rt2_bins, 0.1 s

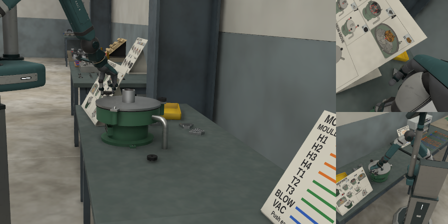R 54 557 174, 0 -1 -100, 1 100 -1, 27, tips 17 17 124, 16 74 125, 6 43 74. Base. Camera 1327 -569 482, -62 75 -23, 76 64 4

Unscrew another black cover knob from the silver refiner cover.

0 140 128 128 128 129 122 184 128 128 128 128 128 128 128 128 128 128 128 128
